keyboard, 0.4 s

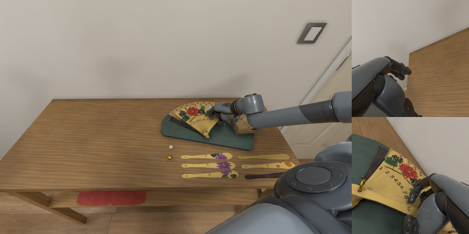R 203 572 527, -7 100 5, -62 -8 78, 11, tips 17 27 108, 26 65 109, 6 44 75, -13 40 66. L -487 267 206, 0 100 0, 42 0 -91, 96, tips 17 13 122, 29 -106 123, 6 -107 125, -18 -107 121. Base. Head -25 46. Camera 612, 0 72 70, 100 0 0

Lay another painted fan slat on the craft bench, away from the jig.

R> f1 x4 thumb 0 4 0 index 0 -3 0
